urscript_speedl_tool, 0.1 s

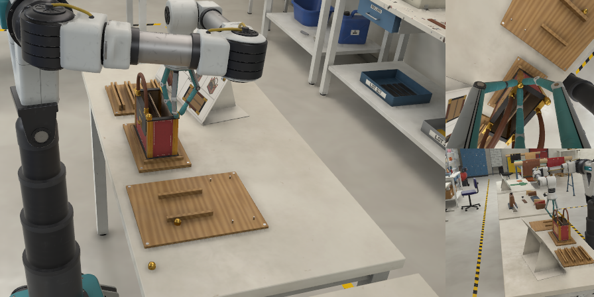R -76 749 1391, 0 100 0, -93 0 -38, 13, tips 0 -12 198, 12 6 199, -11 7 199. Base. Camera 909, 4 53 85, 100 -8 0

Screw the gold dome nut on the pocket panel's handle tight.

speedl(in_tool([0.000, 0.000, 0.000, 0.00, 0.00, 0.00]), a=5)
rq_move(236)
set_thumb([0.000, -0.022, 0.000])
set_index([0.011, 0.010, -0.010])
set_middle([-0.021, 0.011, 0.000])
set_base([0.000, 0.000, 0.00])
